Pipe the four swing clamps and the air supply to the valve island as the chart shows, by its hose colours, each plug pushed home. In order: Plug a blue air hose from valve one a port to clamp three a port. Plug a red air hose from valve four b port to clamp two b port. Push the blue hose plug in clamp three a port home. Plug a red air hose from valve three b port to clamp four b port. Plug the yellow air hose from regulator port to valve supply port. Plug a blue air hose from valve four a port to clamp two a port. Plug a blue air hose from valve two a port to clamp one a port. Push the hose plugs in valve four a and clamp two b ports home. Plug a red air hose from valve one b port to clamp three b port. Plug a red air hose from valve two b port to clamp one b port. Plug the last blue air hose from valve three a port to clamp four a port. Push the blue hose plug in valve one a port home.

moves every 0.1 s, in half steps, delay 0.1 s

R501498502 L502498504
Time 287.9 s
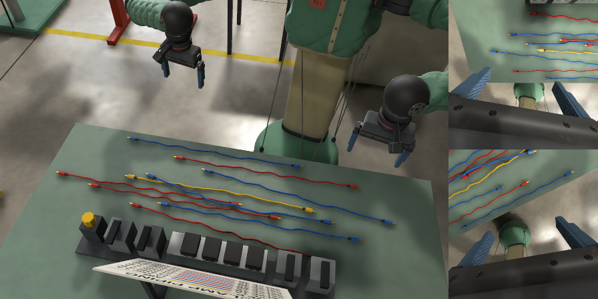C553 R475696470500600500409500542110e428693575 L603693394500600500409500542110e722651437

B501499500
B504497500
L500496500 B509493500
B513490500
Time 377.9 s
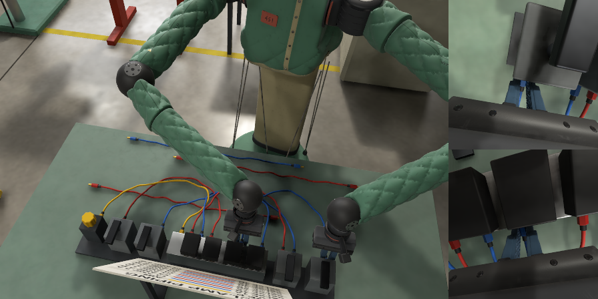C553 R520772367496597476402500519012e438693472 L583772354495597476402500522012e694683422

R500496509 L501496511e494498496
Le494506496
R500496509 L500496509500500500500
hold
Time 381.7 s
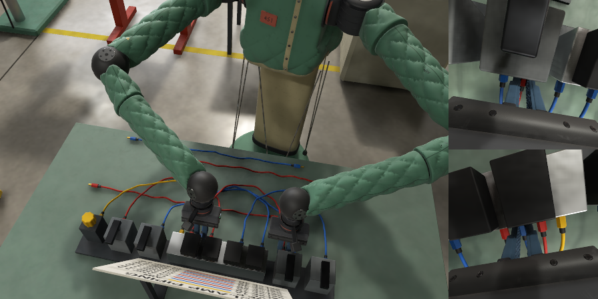C553 R488772374495597475402500521012e417691488 L551772361494597475402500522012e672685410

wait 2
R499496503 L499496503
R498496496 L499496498
R497496493 L497496495
R498496490 L498496490
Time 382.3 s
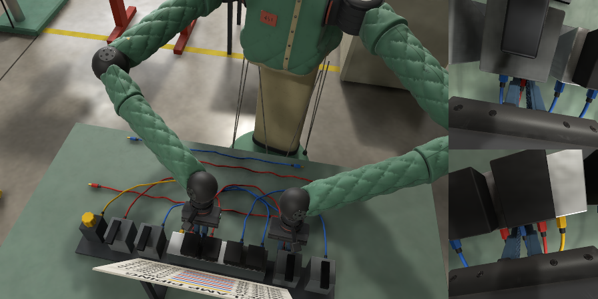C553 R488772374495597476402500521012e418691487 L551772361494597476402500522012e671685410

hold
hold
R498496496 L499498498
R499496503 L500498504
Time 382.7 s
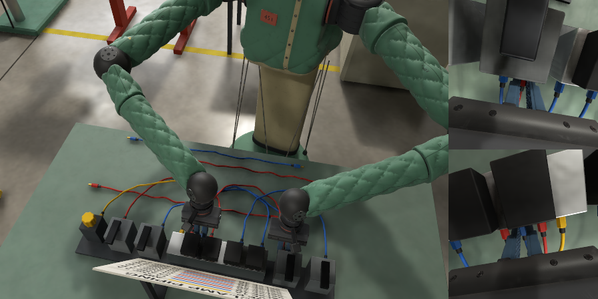C553 R488772374495597477402500521012e418691487 L551772360495597476402500522012e671685410

R500496504 L501498506
hold
hold
R498496501497500499514 L501496502500500500515
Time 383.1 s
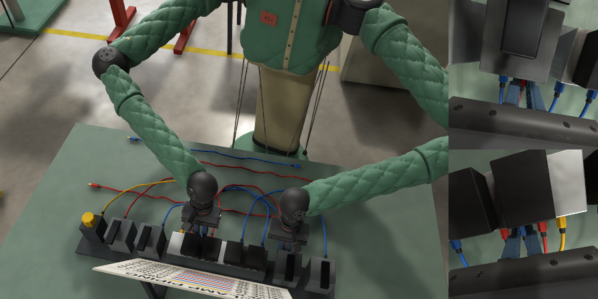C553 R488772374495597475402500521012e417691487 L551772360494597475402500522012e672685410

R500496500499500498509 L501496502500500500509
hold
R499496503
R498492505498500501500 L498494505
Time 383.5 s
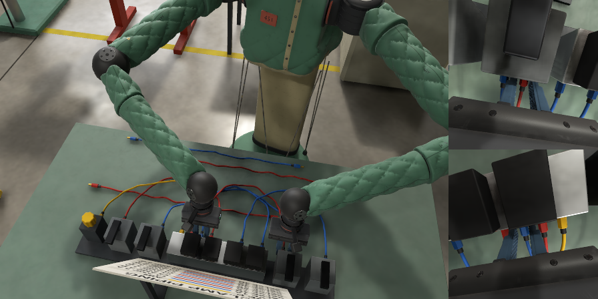C553 R488772373495597475402501521021e417691487 L551772360494597475402500522021e672685410

R498482510 L499490507
R498462519 L501482511
R489446529500504500500 L501472513499494498500
R464446541500516500500 L500462515500482500500
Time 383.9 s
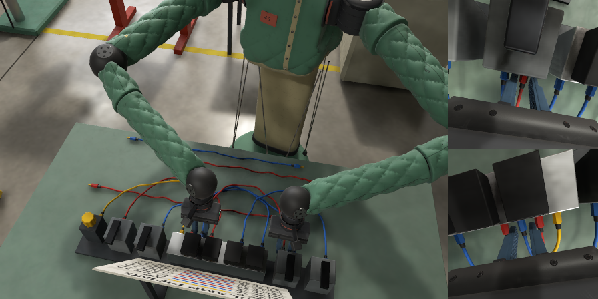C553 R488767375495597475402500521021e416689489 L552770361494597475402500521021e672684410

R437458549500530500506 L499458518500470500506
R419472553500538500500 L499462522500462500500
R416480552502538499500 L496468528499460498500
R411486550502540499500 L495472533500458500500
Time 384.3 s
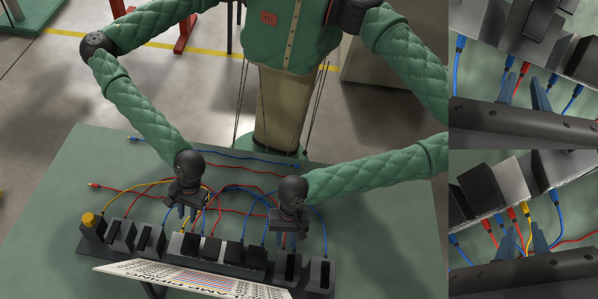C553 R475760385490596476409500541027e407684497 L552763365500597475400500500027e672682410

R411486550500540500500 L493476538500460500500
R411490550500540500500 L494480540500460500500
R413490549500538500500 L492484541499460498500e465502487
R413494549501540502500 L491486542499458498500e463502486
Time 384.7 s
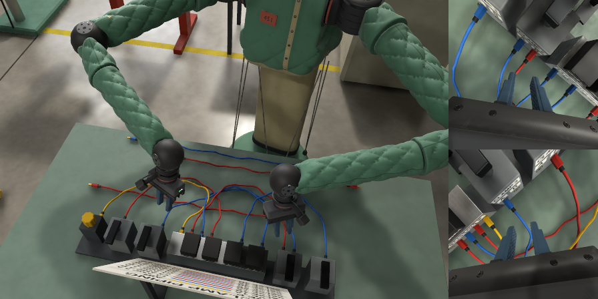C553 R457758395484597480424501565027e398683509 L550759372507597475404500471027e670682409

R413494549501540502500 L489490543500458500500e468506488
R413498549500540500500 L489494543500460500500
R410498548500540500500 L491496542500460500500
R408500549500540500500 L491498542500458500500
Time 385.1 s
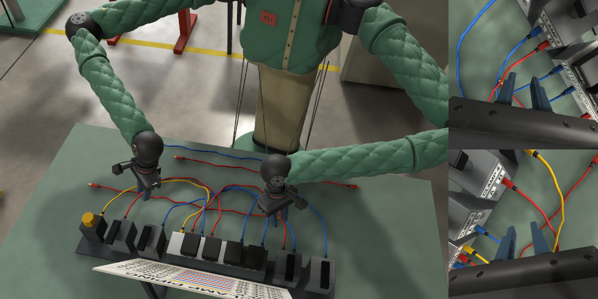C553 R439758404479597485445501584027e391682521 L548758380514597478417500445027e665682407

R412500547500538500500e481500540 L489502543500458500500
R412504547500540500500 L489504543500460500500
R414506547502540499500 L490508540500460500500
R412508547502540499500 L492514539500460500500
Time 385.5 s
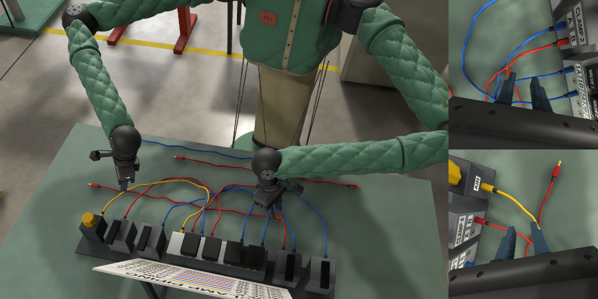C553 R421759414476597492470501596027e385682532 L546759389520597483436499423027e661685406

R414510547501540502500 L492520539500458500500
R417518545501540502500 L495522531500458500500
R424520542501540502500 L498524523500460500500
R442524531500538500500 L499524516500462500500
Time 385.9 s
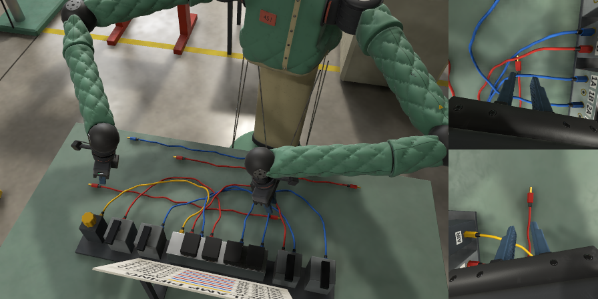C553 R403762423475597500499500600027e382683542 L544763395524597490462500407027e657689405

R462524522500534500500 L499520507500466500500e479518497
R482520513500522500500 L501512502500476500500
R495508504501510502500 L503504501500488500500
L503500503
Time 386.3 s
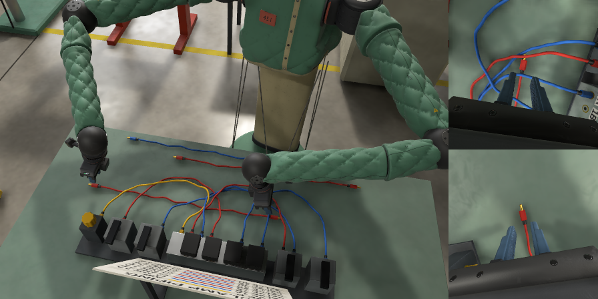C553 R395767427475597505519500598027e381686546 L544767397526596495482500402027e655692405

R504496500
R503496501498500501500
hold
hold
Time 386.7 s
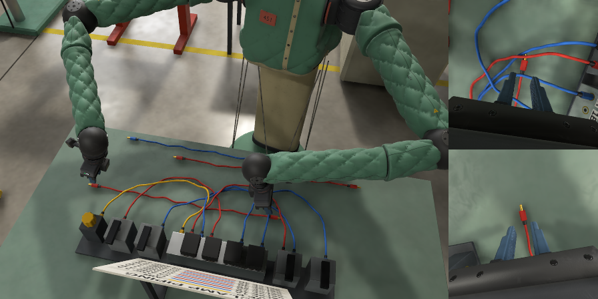C553 R395767427475597505520500598027e381686545 L544767397526597495483500401027e655693405

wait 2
R504496500 L504498500
R506496499e507498477 L506498499
Re507498477
hold
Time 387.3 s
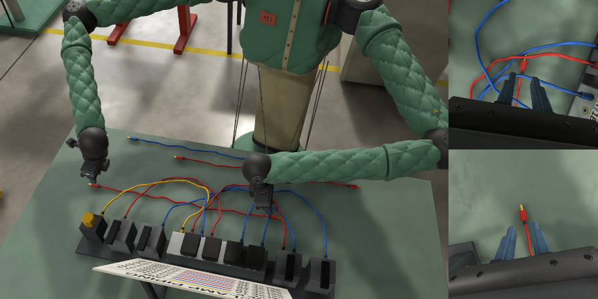C553 R395768427475597505520500598027e381686545 L544767397526596495483500402027e655693405

hold
R501504502 L495500503
R497514503 L484502503
R494530505 L472510506
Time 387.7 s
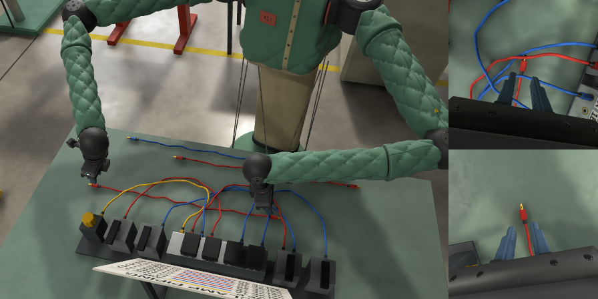C553 R395768427475597505520500598027e381686545 L543768397526597495483500402027e653693405

R489540505 L468520506
R489546505 L483536506500498500500
R489546505 L503544501
R493538503 L517550499
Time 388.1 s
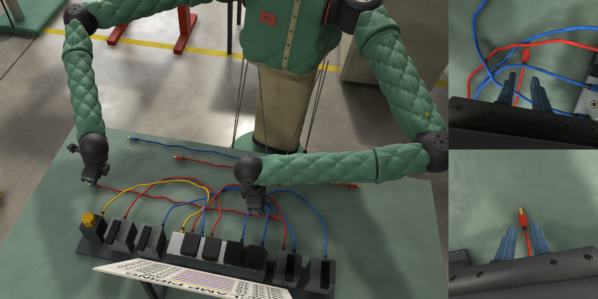C553 R393778427475597505520500598027e382690545 L538773398526596496484500401027e649697405

R495526503 L519546498
R497516503 L515536500
R499508503500500500473 L509520500
L507508501
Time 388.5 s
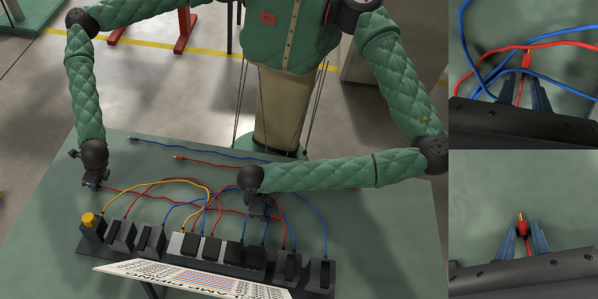C553 R392783427475597505520500598027e382692545 L541782397526596496484500401027e650700405

R501500502 L512502501
L522502499
L530502497
L532502498500500500497
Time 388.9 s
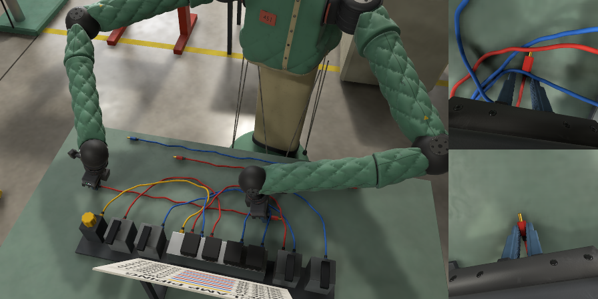C553 R391783428475597505520500598012e382692544 L543783397526596495484500401027e652700406

L530502499
L526502499
L520502500502498499490
L514502502502498499490
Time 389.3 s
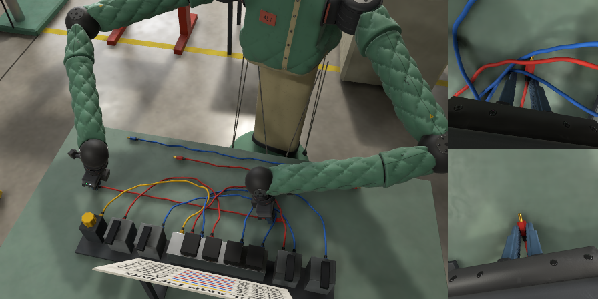C553 R392783427475597505520500598012e382692544 L547783396525597495483499401015e657700407

L512502501500498500493
L511502499499500498493
L511502499499500498493
L509502500501500497495
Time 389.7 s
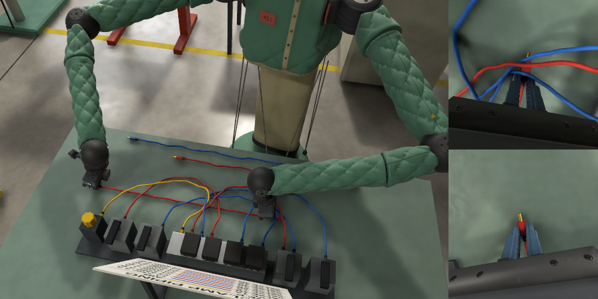C553 R392783427475597505519500598012e382692544 L548783396525597495483500401011e657700407

L509502500501498497495
L509502500499498498495
hold
L509502500499500498500
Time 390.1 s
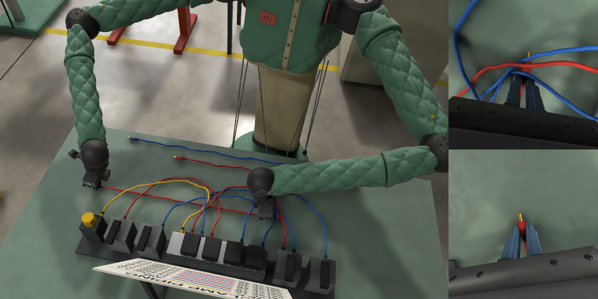C553 R392783427476597505520500598012e382692544 L548783396525597496484500401008e657700407

hold
hold
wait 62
L504500500
L496498502
